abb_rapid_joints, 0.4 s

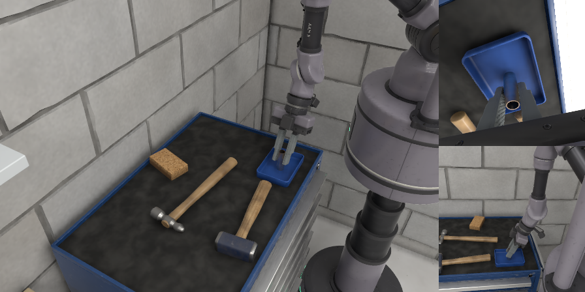R joints -28 46 135 121 25 -10, 310 232 1005, 4 35 -93, -99 12 0, 22. Torso joints 355. Camera 45 1058 1718, 39 -68 -62, -87 -50 0
MoveAbsJ [-27.5,46.5,135.0,121.3,25.2,-10.0], vmax, fine, tool0;
g_MoveTo 22.3;
Set_torso [355.0];

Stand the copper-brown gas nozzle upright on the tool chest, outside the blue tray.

MoveAbsJ [-28.0,41.0,136.2,113.0,22.5,0.7], vmax, fine, tool0;
g_MoveTo 0.5;
